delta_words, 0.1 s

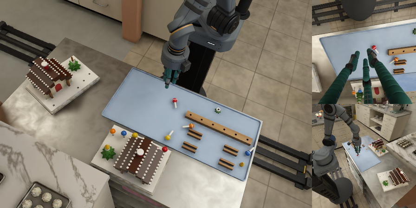R 130 892 660, -1 100 0, 99 1 16, 30. Base. Camera 1008, 7 85 52, 100 -8 0

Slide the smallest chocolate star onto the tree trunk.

R right 47 down 2 near 14 tipaway 0 close 1 B500500500
